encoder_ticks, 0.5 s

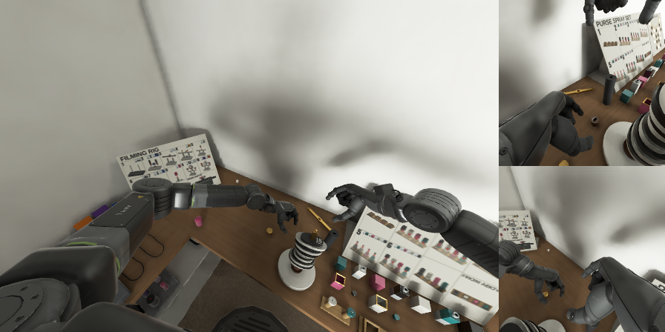R joints 53 63 -60 117 70 -47 52, 443 -156 1044, -9 52 -85, 98 18 0, 43, tips 15 7 125, 15 86 125, 7 44 74, -10 40 66, -22 39 59. L joints 61 26 -92 84 78 -28 27, 441 -49 874, -31 -40 -86, -80 60 1, 27, tips 15 -18 124, 15 -76 126, 6 -43 74, -10 -40 66, -22 -39 59. Torso joints 397. Base. Head 15 41. Camera 73 21 1496, 72 20 -66, 26 -97 0
2649,2759,1369,3381,2842,1516,2637,43,15,7,125,15,86,125,7,44,74,-10,40,66,-22,39,59,2742,2345,1002,3006,2937,1726,2354,27,15,-18,124,15,-76,126,6,-43,74,-10,-40,66,-22,-39,59,397,0,0,2048,2220,2520

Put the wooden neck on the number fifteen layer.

2649,2759,1369,3383,2840,1515,2638,43,16,7,125,15,87,125,7,44,74,-10,40,66,-21,39,59,2695,2223,1055,2783,3174,1667,1973,27,15,-18,124,15,-76,126,6,-43,74,-10,-40,66,-21,-39,59,397,0,0,2048,2222,2520
